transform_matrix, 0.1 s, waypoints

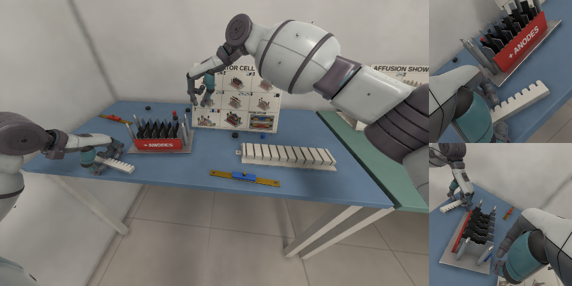R 729 282 176, -6 11 -99, -16 98 11, 0, tips 21 45 153, 25 72 155, 9 54 93. L 448 534 2, 0 0 -100, -100 -4 0, 22, tips 24 -29 133, 25 -87 135, 8 -55 93. Camera 256 31 418, 71 28 -65, 37 -93 0
right matrix: -0.985 -0.162 -0.060 0.729 -0.168 0.980 0.106 0.282 0.042 0.114 -0.993 0.176; gripper: 0.000; thumb: 0.021 0.045 0.153; index: 0.025 0.072 0.155; middle: 0.009 0.054 0.093
left matrix: 0.036 -0.999 0.003 0.448 -0.999 -0.036 0.002 0.534 -0.002 -0.003 -1.000 0.002; gripper: 0.022; thumb: 0.024 -0.029 0.133; index: 0.025 -0.087 0.135; middle: 0.008 -0.055 0.093

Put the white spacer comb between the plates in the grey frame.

right matrix: -0.985 -0.162 -0.060 0.729 -0.168 0.980 0.105 0.282 0.042 0.114 -0.993 0.175; gripper: 0.001; thumb: 0.020 0.046 0.152; middle: 0.009 0.054 0.092
left matrix: 0.037 -0.999 -0.004 0.449 -0.999 -0.037 0.000 0.535 0.000 0.004 -1.000 -0.003; index: 0.025 -0.088 0.135
